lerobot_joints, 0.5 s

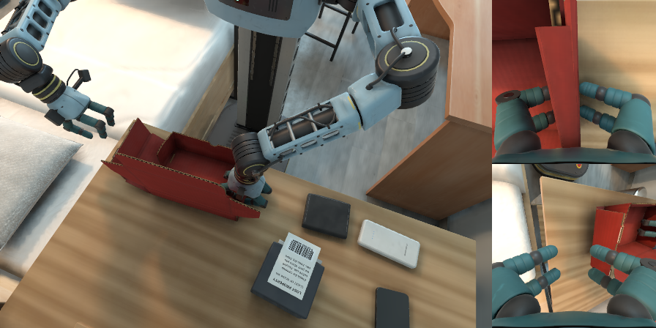R joints 67 55 -65 86 101 -84 -68, 513 -234 97, -3 46 -89, -6 89 46, 38, tips 19 -27 112, 19 27 112, -19 27 112, -19 -27 111. L joints 95 30 -119 88 97 -63 -34, 499 135 -5, 1 -2 -100, 0 100 -2, 10, tips 19 13 109, 19 -13 109, -19 -14 109, -19 14 109. Torso joints 649. Base. Camera 759 210 699, -44 -13 -89, -36 93 4
{"right_j1.pos": 66.5, "right_j2.pos": 55.2, "right_j3.pos": -65.0, "right_j4.pos": 85.6, "right_j5.pos": 101.4, "right_j6.pos": -83.6, "right_j7.pos": -67.6, "right_grip.pos": 34, "right_thumb_x.pos": 18.6, "right_thumb_y.pos": -27.3, "right_thumb_z.pos": 111.6, "right_index_x.pos": 18.6, "right_index_y.pos": 27.3, "right_index_z.pos": 111.6, "right_middle_x.pos": -18.6, "right_middle_y.pos": 27.5, "right_middle_z.pos": 111.7, "right_ring_x.pos": -18.6, "right_ring_y.pos": -27.0, "right_ring_z.pos": 111.5, "left_j1.pos": 95.3, "left_j2.pos": 29.7, "left_j3.pos": -119.1, "left_j4.pos": 87.9, "left_j5.pos": 96.5, "left_j6.pos": -62.8, "left_j7.pos": -34.4, "left_grip.pos": 9, "left_thumb_x.pos": 18.6, "left_thumb_y.pos": 13.2, "left_thumb_z.pos": 108.8, "left_index_x.pos": 18.6, "left_index_y.pos": -13.2, "left_index_z.pos": 109.2, "left_middle_x.pos": -18.6, "left_middle_y.pos": -13.8, "left_middle_z.pos": 109.4, "left_ring_x.pos": -18.6, "left_ring_y.pos": 14.2, "left_ring_z.pos": 109.1, "t1.pos": 649.0, "forward.pos": 0.0, "left.pos": 0.0, "turn_left.pos": 0.0}

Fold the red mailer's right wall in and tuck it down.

{"right_j1.pos": 55.7, "right_j2.pos": 52.6, "right_j3.pos": -62.2, "right_j4.pos": 76.3, "right_j5.pos": 110.3, "right_j6.pos": -76.1, "right_j7.pos": -81.2, "right_grip.pos": 35, "right_thumb_x.pos": 18.6, "right_thumb_y.pos": -27.6, "right_thumb_z.pos": 111.7, "right_index_x.pos": 18.6, "right_index_y.pos": 27.7, "right_index_z.pos": 111.8, "right_middle_x.pos": -18.6, "right_middle_y.pos": 27.7, "right_middle_z.pos": 111.9, "right_ring_x.pos": -18.6, "right_ring_y.pos": -26.9, "right_ring_z.pos": 111.4, "left_j1.pos": 94.2, "left_j2.pos": 28.6, "left_j3.pos": -119.7, "left_j4.pos": 86.7, "left_j5.pos": 96.0, "left_j6.pos": -62.4, "left_j7.pos": -34.0, "left_grip.pos": 21, "left_thumb_x.pos": 18.6, "left_thumb_y.pos": 13.3, "left_thumb_z.pos": 109.1, "left_index_x.pos": 18.6, "left_index_y.pos": -27.1, "left_index_z.pos": 118.7, "left_middle_x.pos": -18.6, "left_middle_y.pos": -21.5, "left_middle_z.pos": 116.1, "left_ring_x.pos": -18.6, "left_ring_y.pos": 13.8, "left_ring_z.pos": 108.7, "t1.pos": 648.1, "forward.pos": -0.1, "left.pos": 0.0, "turn_left.pos": 0.0}
